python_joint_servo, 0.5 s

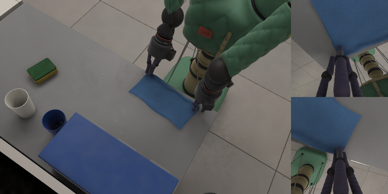R joints -2 -2 76 84 -100 21 37, 486 -143 21, 42 -3 -91, 75 -55 37, 7. L joints -7 35 29 90 -38 34 37, 509 95 20, 0 0 -100, -6 -100 0, 26. Torso joints 265. Camera 999 92 857, -43 -20 -88, -54 84 7
right.servo_j([-0.031, -0.040, 1.325, 1.465, -1.744, 0.361, 0.639])
right.gripper.move(0.007)
left.servo_j([-0.120, 0.618, 0.506, 1.565, -0.658, 0.597, 0.640])
left.gripper.move(0.026)
torso.move(0.265)

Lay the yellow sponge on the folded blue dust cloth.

right.servo_j([-0.039, -0.055, 1.300, 1.501, -1.724, 0.364, 0.624])
right.gripper.move(0.026)
left.servo_j([-0.125, 0.602, 0.498, 1.575, -0.643, 0.609, 0.628])
